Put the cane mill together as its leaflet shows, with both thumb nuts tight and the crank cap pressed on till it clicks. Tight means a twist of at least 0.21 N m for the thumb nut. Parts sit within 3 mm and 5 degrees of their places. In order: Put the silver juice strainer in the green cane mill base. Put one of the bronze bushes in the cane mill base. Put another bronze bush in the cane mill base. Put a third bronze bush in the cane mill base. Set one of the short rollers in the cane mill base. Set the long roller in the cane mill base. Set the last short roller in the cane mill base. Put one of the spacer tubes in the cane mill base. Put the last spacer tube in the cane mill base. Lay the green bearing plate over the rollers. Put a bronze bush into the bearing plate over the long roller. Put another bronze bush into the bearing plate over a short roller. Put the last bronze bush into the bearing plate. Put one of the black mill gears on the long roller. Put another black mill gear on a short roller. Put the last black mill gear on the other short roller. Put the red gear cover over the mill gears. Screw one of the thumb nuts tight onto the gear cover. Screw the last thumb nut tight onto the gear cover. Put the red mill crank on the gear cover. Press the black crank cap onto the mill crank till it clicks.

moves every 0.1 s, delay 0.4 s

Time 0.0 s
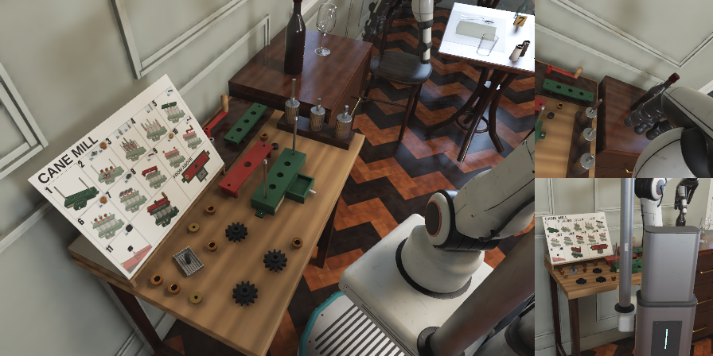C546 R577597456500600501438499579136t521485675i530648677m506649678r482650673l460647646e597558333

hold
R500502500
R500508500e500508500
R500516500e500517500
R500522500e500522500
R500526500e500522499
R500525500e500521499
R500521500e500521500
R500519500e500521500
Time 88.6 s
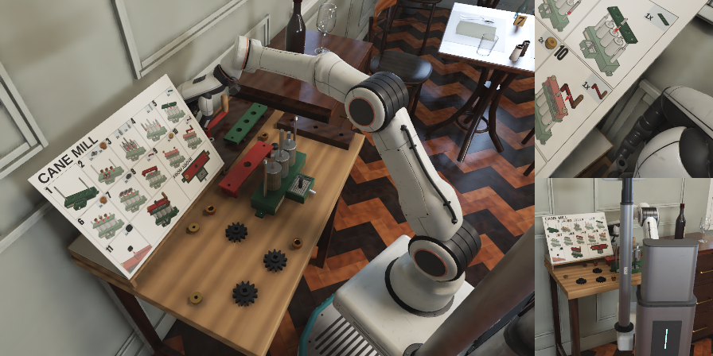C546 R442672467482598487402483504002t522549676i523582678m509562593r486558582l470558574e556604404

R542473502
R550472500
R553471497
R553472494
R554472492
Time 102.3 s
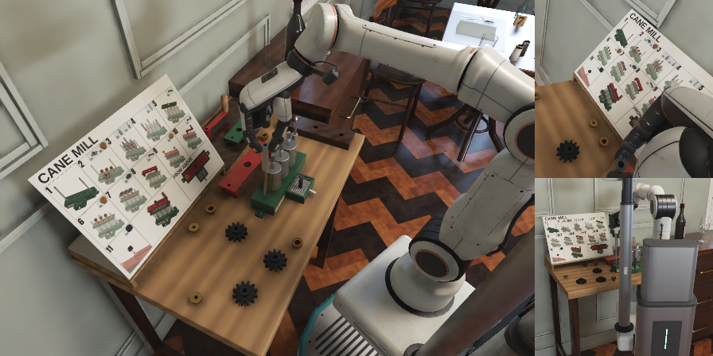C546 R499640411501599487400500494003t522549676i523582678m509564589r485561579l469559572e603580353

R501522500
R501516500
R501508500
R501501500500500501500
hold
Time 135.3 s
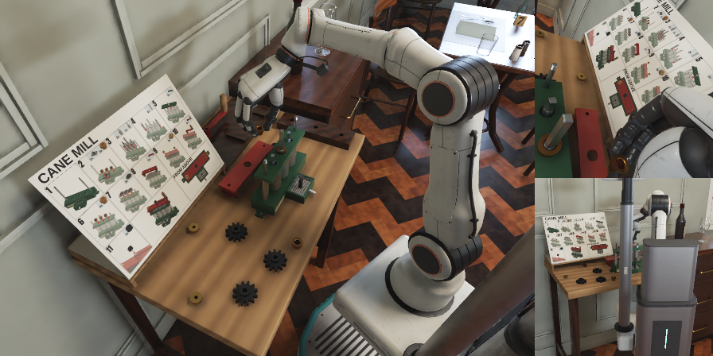C546 R496655449497600501408497461018t522547676i534587678m509586677r486561579l469559573e583584381

R524507474499502500500
R518515486
R509515494498501500500
R504511499
Rt501515495
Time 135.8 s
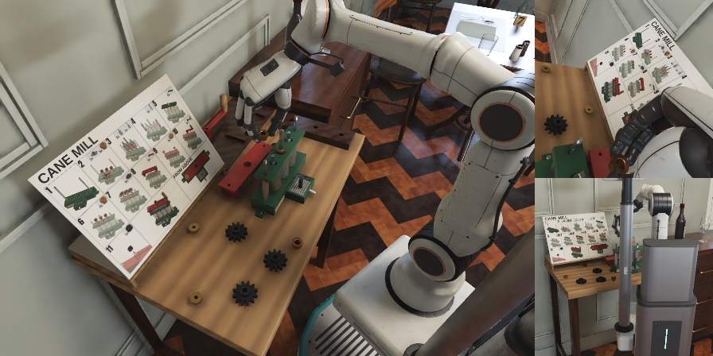C546 R500641425496600501406497467018t522547676i534587677m509586677r486561579l469559573e596579361

Rt501514496i499492497
hold
hold
Rt501516495
Rt502517495i498492498
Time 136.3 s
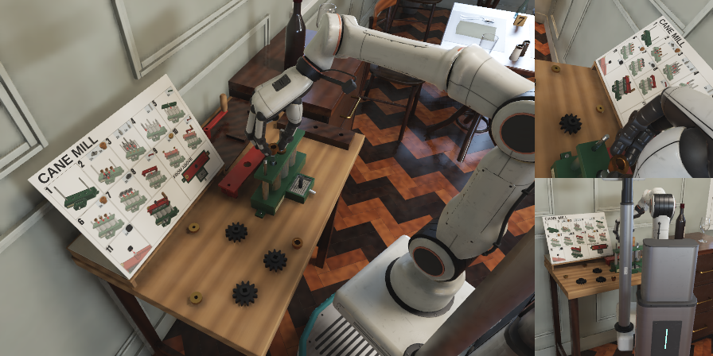C546 R505647421496600499405496469018t522547676i533587678m509586677r486561579l469559573e600579356

hold
R500500501i498491497m499492497
hold
R501499500
hold
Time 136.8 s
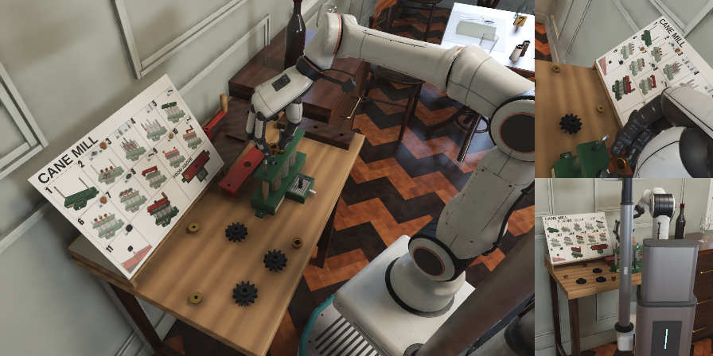C546 R505647421496600499405496469018t522547676i534587677m509586677r486561579l469559573e600579356

R501501500
R501505500500500499500
R501507500
R501507499
R501505499
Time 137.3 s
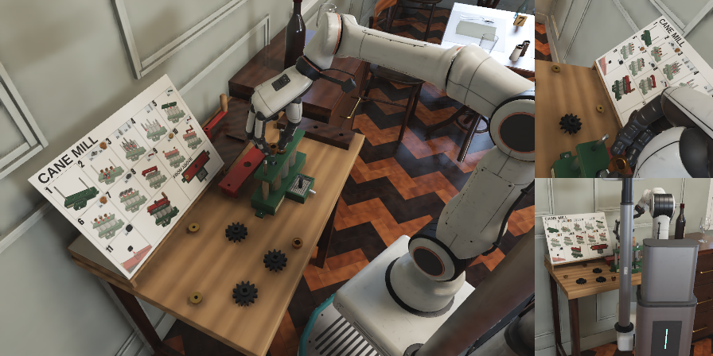C546 R505647421496600499405496469018t522547676i533587677m508586677r486561579l469559573e600579356

hold
hold
hold
R501507500501500499500
R501514500
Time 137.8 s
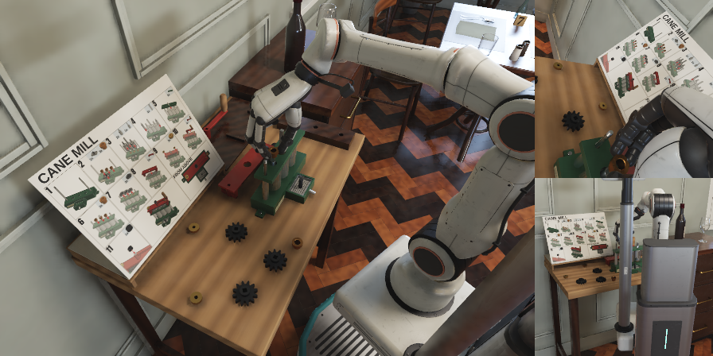C546 R505651421497600499405497469018t522547676i533587677m508586677r486561579l469559573e600579357

R500516500500500499500
R500513501
R501508500
hold
R501499500501500500500
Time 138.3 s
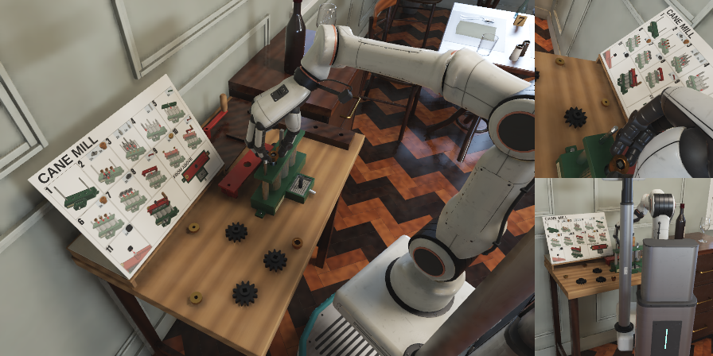C546 R505655421498600499405498469018t522547676i533587677m508586677r486561579l469559573e599579357

hold
Rt500513496i499493498m500495498
Rt500504499i500498499m500498499
Rt500499500i500501500m500501500
Ri500501500m500501500
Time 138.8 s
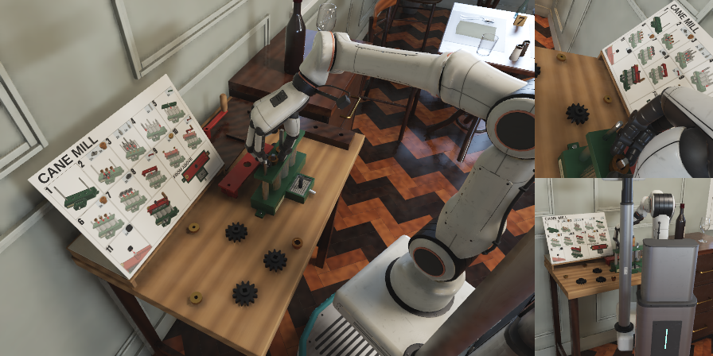C546 R505658421499600500405499469018t522547676i533587677m508586677r486561579l469559573e599579358

Rt500498500i500502500m500502500
Rt500498500i500502500m500502500
R501498500t500494500i500506500m500507500r500499502l500499502
R501493500t500491500i500507500m500508500l500500504
R502486500500499500500r500497508l501497507
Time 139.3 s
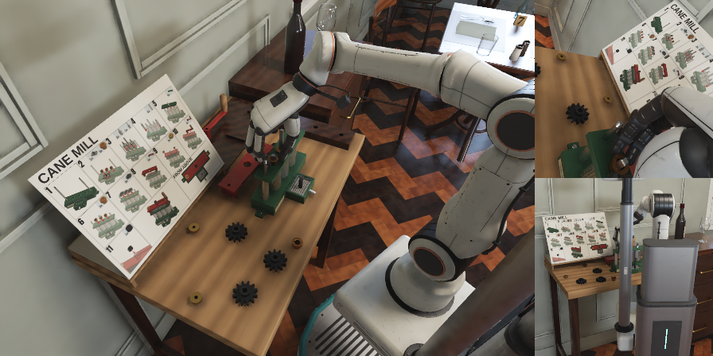C546 R505658421499600500405499469021t522545676i534589678m508588678r486561579l469559573e599579357

R507481502500497500500m501503500r500498505l502496506
R513480503500494500500r500496506l501498506
R517482501499492500500r500498505l501498504
R519488497499490500500r500498504l500500503
R519495489500487499500r500500503l501500503
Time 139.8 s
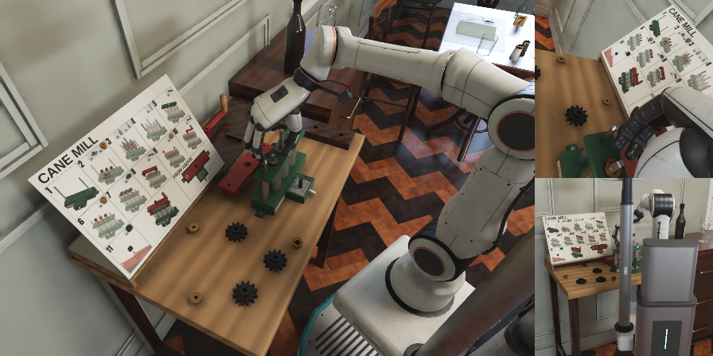C546 R506654421499600500405499467038t521536676i534596678m508596678r486559585l469557578e599579357

R519502480500484499500r500501502
R518511470499481499500r500501502
R515518463499478499500r500501502
R509529457499475499500
R504536454499473499500
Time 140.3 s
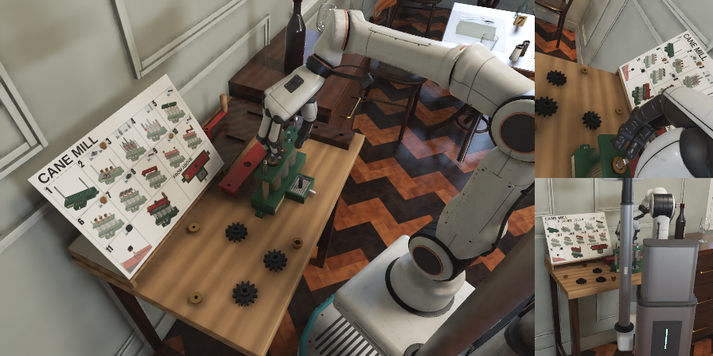C546 R515647419498600501413499450039t521536676i534597678m509597678r486556591l470555584e600579356

R502539455498473499500
R502537459498475499500
R502534465498478499500
R501530469498481500500
R501526476498485500500
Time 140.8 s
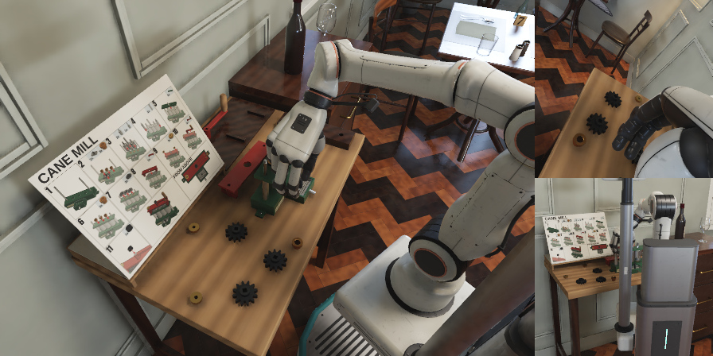C546 R520661397499600501443500418039t521536676i534597678m509597678r486557594l470556585e603580352

R501522482498489500500
R501518489499493500500
R501514495
R501507498499499501500
hold
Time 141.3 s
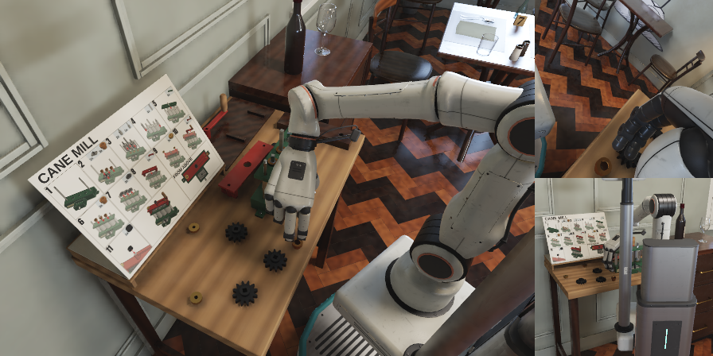C546 R520678381500600500475500403039t521536676i534597678m509597678r486557594l470556585e601579357

hold
R501507501
R501515501
R500518500
R500515500
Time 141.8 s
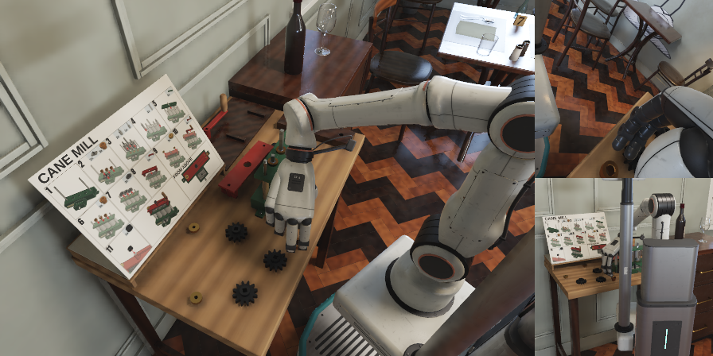C546 R520683379500600499480499402040t521536676i534597678m509597678r486557594l470556585e598579358

R501508500
R501502500
hold
hold
Rt500504500i500496500m500495500
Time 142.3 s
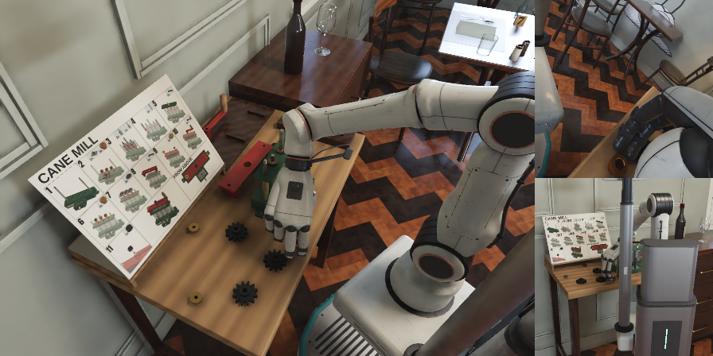C546 R520690379500600498480498402040t521536676i534597678m509597678r486557594l470556585e595579360

Rt500509500i500490500m500489500
Rt500510500i500490500
Rt500508501i500496500m500495500
Rt500502501i500497500m500498500
Rt500502499m500497499l500500499
Rt501513495i499493498m499492497r500501496l500500497
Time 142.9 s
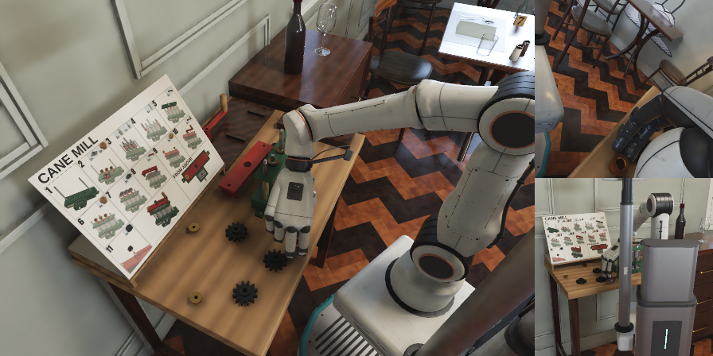C546 R519690379499600499480499402032t522539676i534593678m509592678r486557594l470556585e595579360

Rt502521492i498490496m499489495r500500496l501500496
Rt502518494i498492497m499491496r500500496l501501496
Rt501520494i498489497m500489496r500500496l501501496
R501499500t502522493i498487496m500487495r500500496l501501496
Rt502524492r500501496
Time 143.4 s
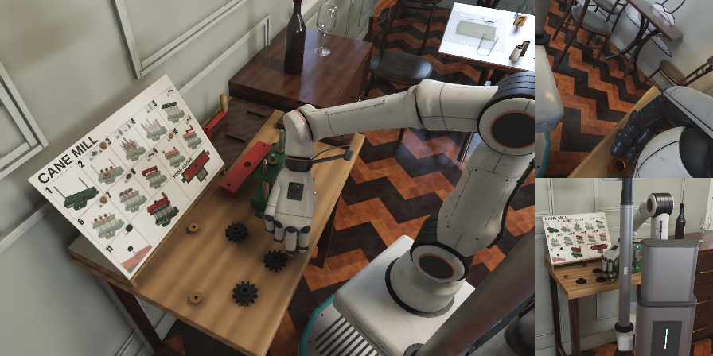C546 R519690379499600499480499402020t522545676i534586678m509586678r486557593l470556584e595579360

R501498500t502523493i498488496m499488495r500501496l500501497
Rt501520494i498490497m499489496r499501496l500501497
R500496501t501518494i498491497m499490496r499501496l500501497
R500495501t501517495m500491496r499501497l500501497
R501493500t501515496i499492498m500492497r500502498
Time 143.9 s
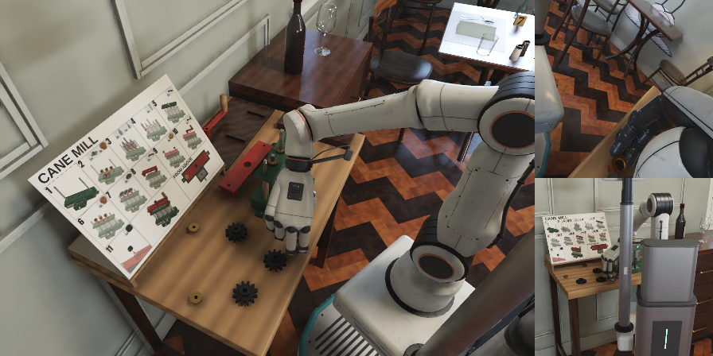C546 R520690379499600499480499402017t522546676i534585677m509584678r486557586l470557578e595579360

R501490501500501500500t500514496i499493498r500502498l500501498
R502483506500504500500t500513496m500493497
R504476514500508500500t500512496i499494498r499502499
R506469527499515500500t500511497i499495498m500494497
R507464537499522500500
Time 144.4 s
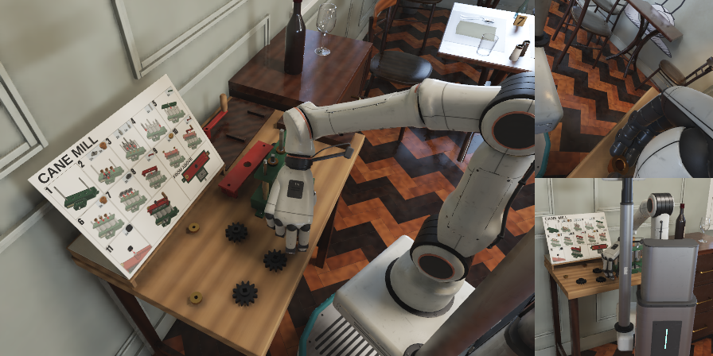C546 R520688379499600499480499402018t522546676i534586678m509584678r486559581l469559573e596579360

R509461543500526499500t501512497
R509460544500526499500t501514496i498494498m499493497
R508461545500526499500t501516496
R507461545501527499500m499492497
R507462546501527499500t501516495i499493498
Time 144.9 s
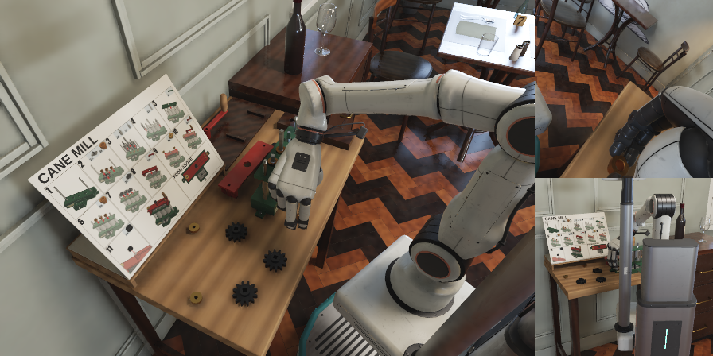C546 R522674389498600498459497409018t521545676i534585677m509585678r485561580l469559572e601579355

R506463546501526500500
R503466547501526500500t501515496
R499471547502526500500
R491481545502525500500
R483493539502521500500t501513496i499493498m500493497
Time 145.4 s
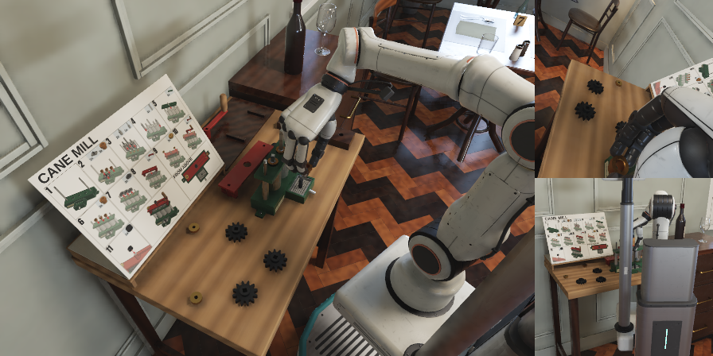C546 R526653413498600497420496440018t521546676i533586677m509585678r485561580l469559572e602580351

R478505532502517500500i499494498
R478513523502513501500t501512497
R485516513502508501500i499495499
R493514504
R499508500
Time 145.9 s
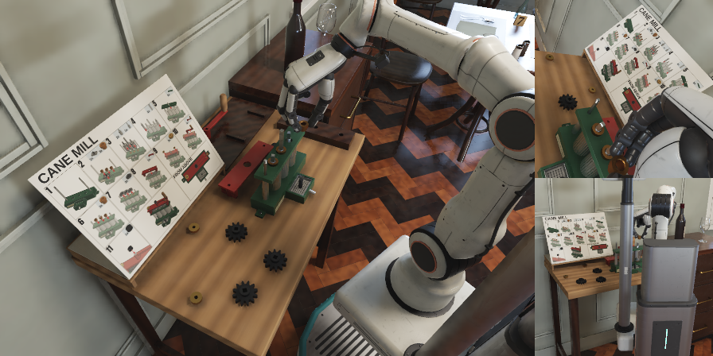C546 R523640437497600498402497482018t521546676i534585677m509585678r485561580l469559572e599579357

Rt500511497m500494498
R500500500t500510497m500495498
R500500500t500509497i499496498
Rt500508498i499496499
Rm500495498
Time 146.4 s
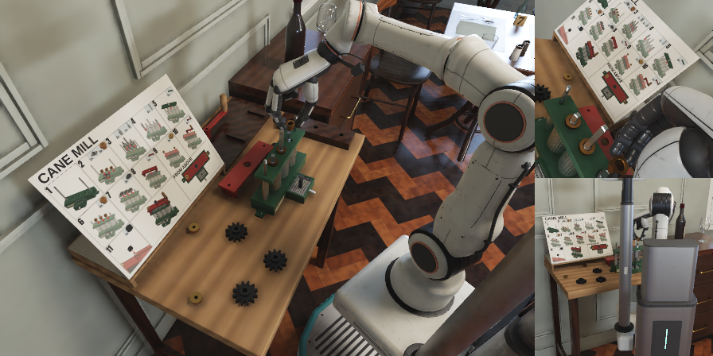C546 R517647444497600499400497494018t522546676i534586678m509585678r485561580l469559572e597579360

R500501500t500512497i499495499m500494498
R500505500t501513496i499494498m500494497
R500507500499500500500t500512496i499495498
R500507499t500510497
R501505499t500511497
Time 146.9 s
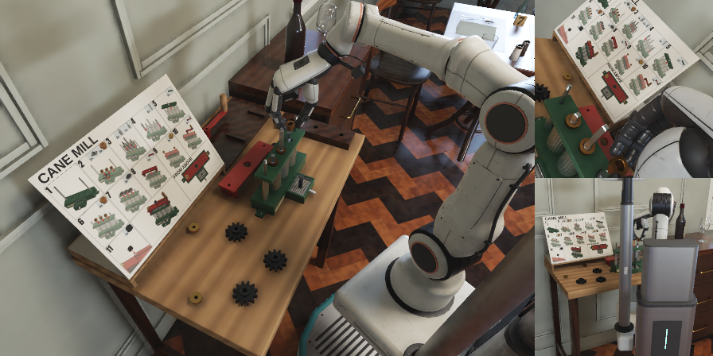C546 R516647444496600500400496494019t521545676i534586678m509585678r485561580l469559572e597579360

R501502499t501515496i499494498m499493497
Rt501517495i499493498m499492497
hold
hold
R500507500500500499500
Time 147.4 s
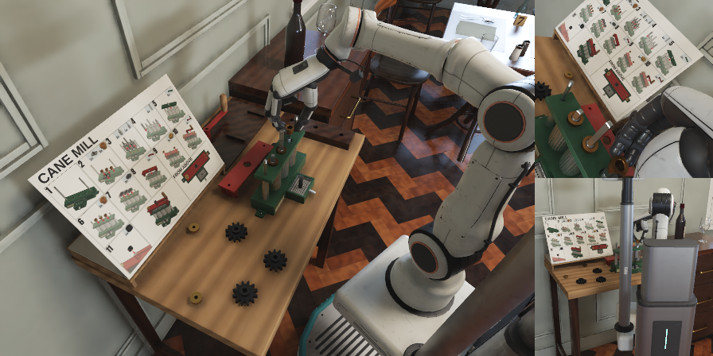C546 R516650444496600499400496494018t521545676i534585678m509585678r485561580l469559572e597579360

R500514500
R501516500t501515496
R501513500
R501508500
hold
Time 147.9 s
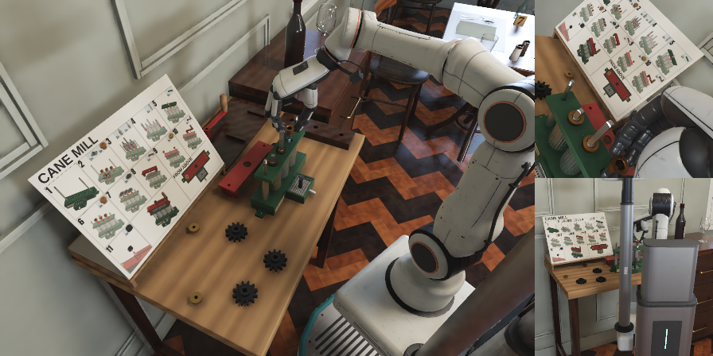C546 R516652444497600499400497494018t521546676i534585678m509585678r485561580l469559572e597579361

Rt501514496
hold
Rt501510498i499495499m500494498
Rt500503499i500498499m500498499
Rt500499500i500501500m500501500
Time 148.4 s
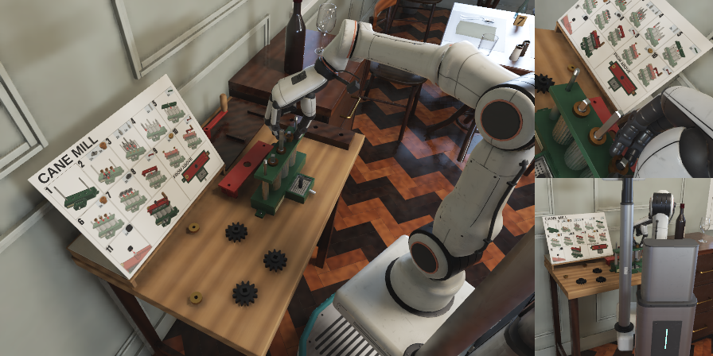C546 R516658444497600499400497494018t521546676i534586678m509585678r485561580l469559572e597579362

R501500500t500499500i500501500m500501500
Rt500498500i500502500m500502500
Rt500498500i500502500m500502500
R501499500t500494500i500507500m500507500r500499502l500499502
R500493499t500486500i499512500m500513499r500500505
R498487496t500481500i499516500m500517500r500499506l501497507
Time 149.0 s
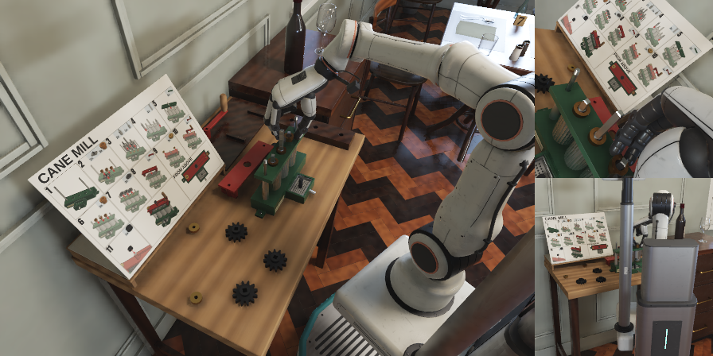C546 R516658444497600499400497494021t521545676i534587678m509586678r485561580l469559572e597579361

R492486486t500483500i500516500m500517500r501495507l501499504
R485489475500499499500t500491500r500496506l501498508
R479492461500498499500t500497501i500505500m500505500r500498506
R475495451499497500500r500501505l501499506
R476499446500495501500r500500503l501500502
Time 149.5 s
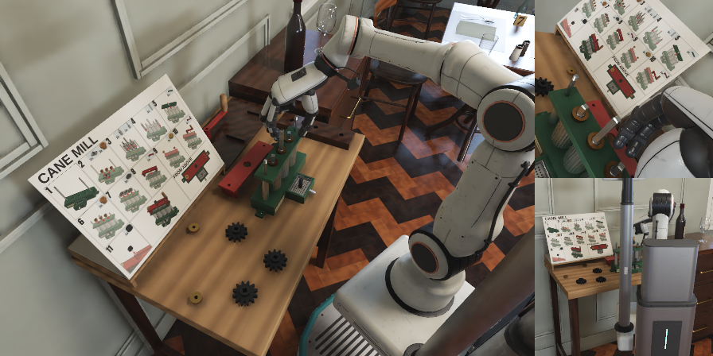C546 R515654443497600499400497494053t521528676i534602678m509603678r486560585l469557577e597579361

R479502445500494501500r500500502l501500501
R482506443499491501500
R484509443498489501500
R487514445498487501500
R489518444498486501500
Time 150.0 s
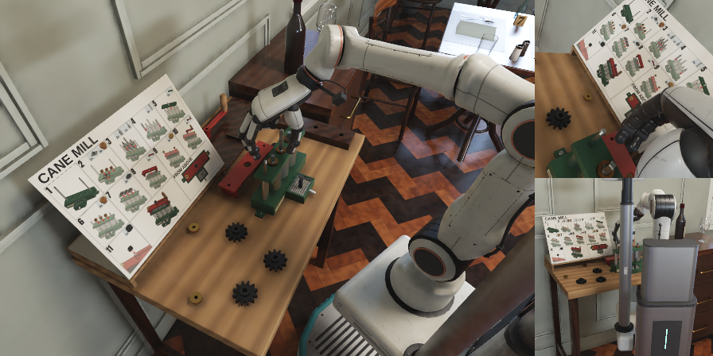C546 R504652423499600499401499490066t521523677i534610678m509610678r486557593l470556584e603580353

R490521445499485501500
R491523446499485501500
R492524447498484501500
R492525448498484501500
R492526447498485501500
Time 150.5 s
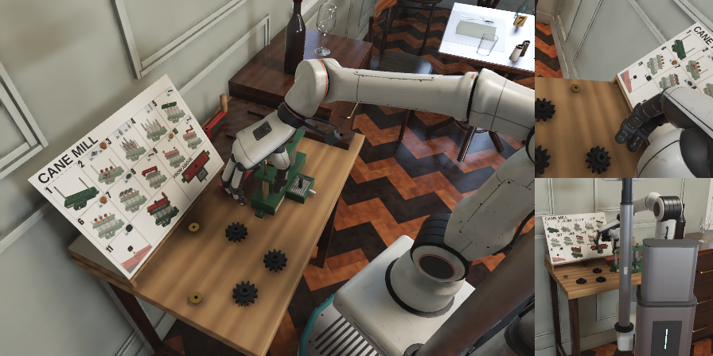C546 R495659389499600498406499466066t521523677i534610678m509610678r486557594l470556584e610580351

R492525449498485500500
R494524455498486500500
R495521463498489501500
R497518476498493501500
R499515488498497501500
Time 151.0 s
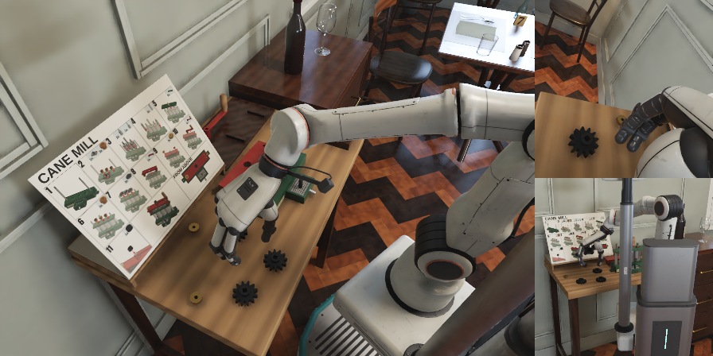C546 R490673360500600498419499441066t521523677i534610678m509610678r486557594l470556584e608580355

R500508496
R501502500
R501499501499500501500
hold
hold
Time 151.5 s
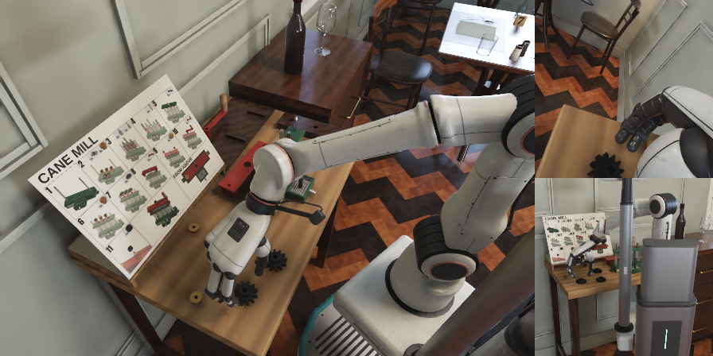C546 R487683346502600497429499430066t521523677i534610678m509610678r486557594l470556584e600579358

R501508500
R501515500
R501518500
R500515501
R501509501
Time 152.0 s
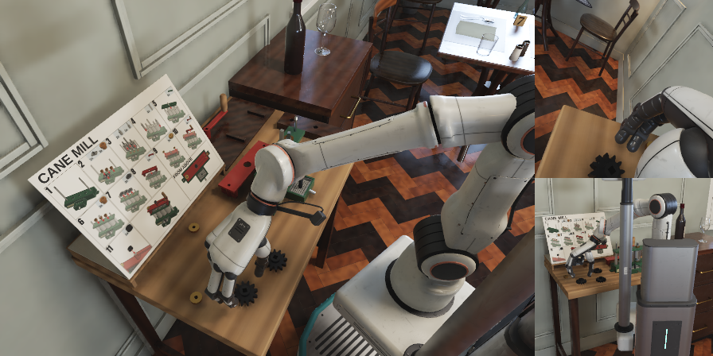C546 R487683346500600496429498430066t521523677i534610678m509610678r486557594l470556584e600579358

hold
hold
hold
Rt500505500i500495500m500495500
hold
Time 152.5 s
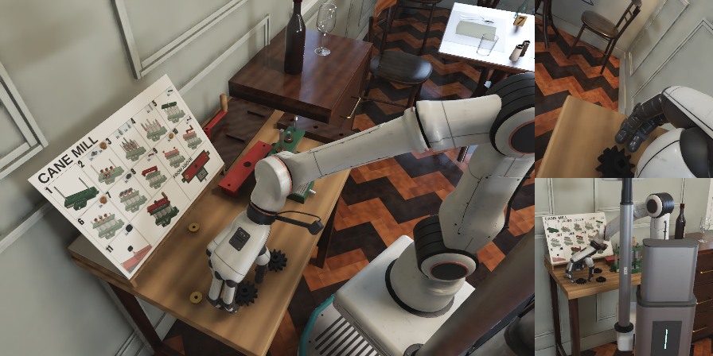C546 R487691346501600496429498430066t521523677i534610678m509610678r486557594l470556584e596579359

Ri500495500m500495500
Rt500505500i500495500m500495500
Rt500505500i500495500m500495500
Rt500505500i500495500m500499500
Rt500505499i500498500m500498499
Rt501517497i499494499m500493498r500501497l500500498
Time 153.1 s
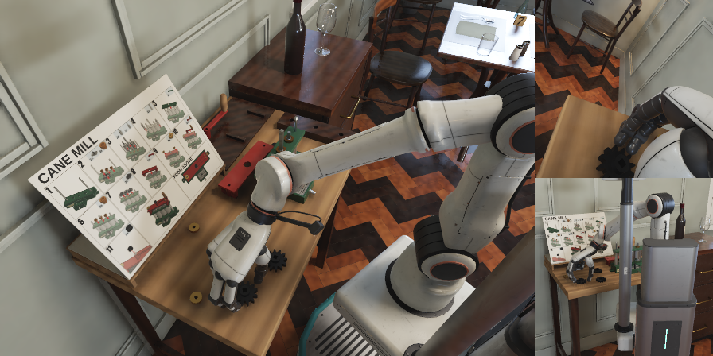C546 R487691346501600497429498430057t521526677i534604678m509605678r486557594l470556584e596579359

Rt502528493i499488497m500487496r500500496l500500496
Rt503531492i498486496m500486495r500500496l501500496
R501499500t503531492i498485496m499485495r500500496l501501496
Rr500500496l501501496
R501498500r500501496
Rr500501496l500501497
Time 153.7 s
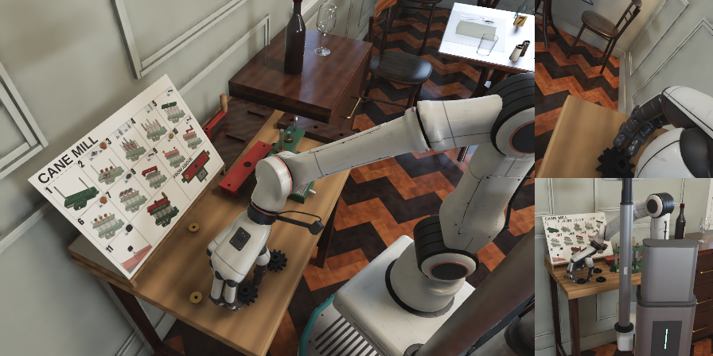C546 R487691346501600496429498430049t521531677i534601678m509602678r486557590l470556582e596579359

R501497500i500487498r500501496l500501497
Rt502518496i500493499m500491498r500501496l500501497
R501501500
R501500500t502519494i499492498m500491497r499502498l500501498
R501499500
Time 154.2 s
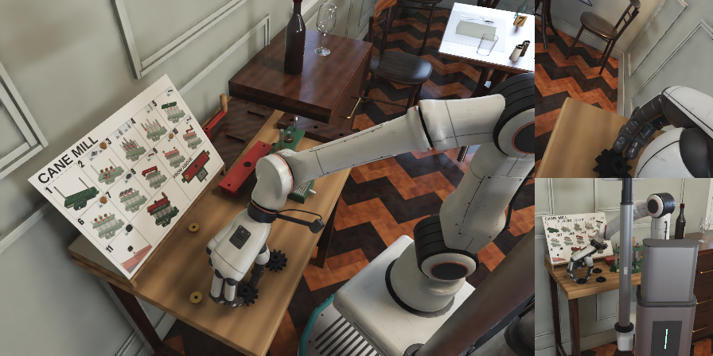C546 R487689346500600496429498430033t521541675i532594676m508597676r486558584l470557576e597579359

R502496500
R501493500t502520494m500490497r500502498l500501499
R501490501
R501488501
R501487501
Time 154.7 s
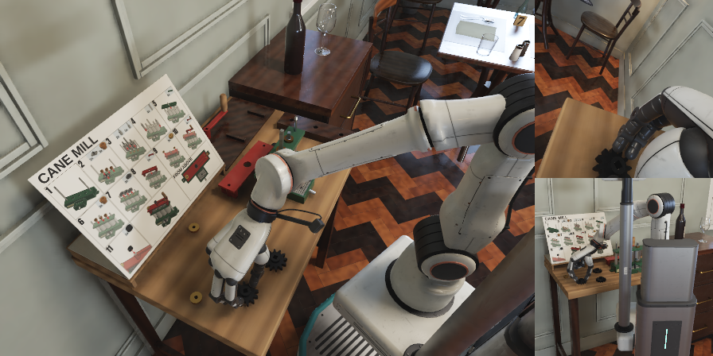C546 R487689346501600496429498430033t522541675i533594677m509596676r486559581l469559573e597579359

hold
hold
R501499500
hold
hold
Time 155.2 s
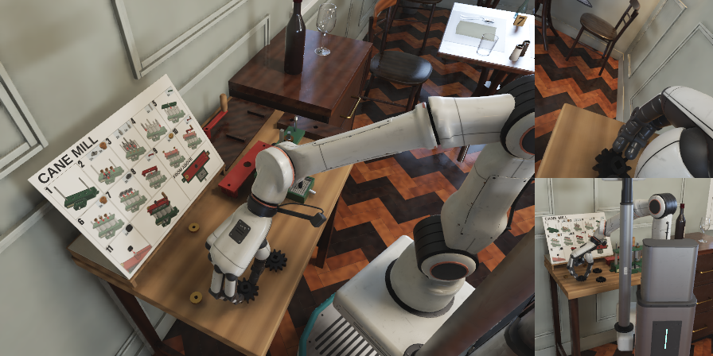C546 R487684346501600496429498430033t522541675i532595677m509596677r486561579l469560572e599579358

hold
R501497502
R503487508500501500500
R506476516500503501500
R510468529500506501500
R513465541500509500500
R515463547500510499500
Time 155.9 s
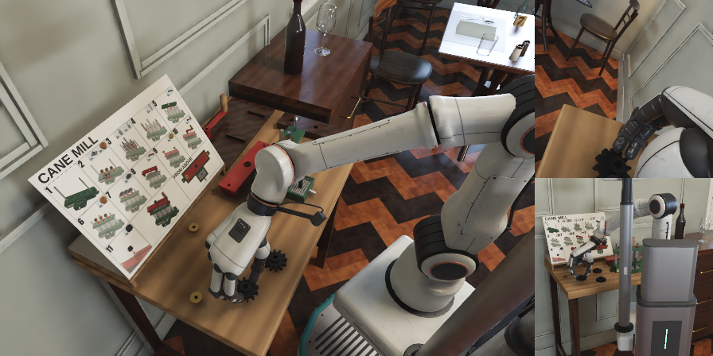C546 R487683346501600496429498430033t522541675i532595677m509596677r486561579l469560572e600579358

R516463548501510499500
R516463549501510499500
R515463549501510499500
R514464549501510498500
R515465550501510498500
